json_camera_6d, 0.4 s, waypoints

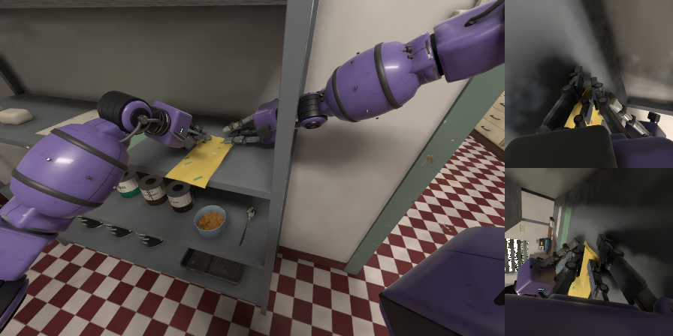R -65 -111 594, -86 12 50, 41 75 52, 18. L -166 -107 599, 30 -1 95, 38 -91 -13, 9. Camera 1231, 0 -78 -62
{"right": {"position": [-0.065, -0.111, 0.594], "rotation": [0.312, -0.653, 0.691, 0.411, 0.748, 0.522], "gripper": 0.018}, "left": {"position": [-0.166, -0.107, 0.599], "rotation": [-0.873, -0.404, 0.275, 0.383, -0.915, -0.128], "gripper": 0.009}}

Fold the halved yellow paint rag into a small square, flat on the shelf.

{"right": {"position": [-0.059, -0.111, 0.595], "rotation": [0.351, -0.643, 0.680, 0.407, 0.759, 0.508], "gripper": 0.018}, "left": {"position": [-0.166, -0.107, 0.600], "rotation": [-0.873, -0.405, 0.273, 0.384, -0.914, -0.129], "gripper": 0.009}}
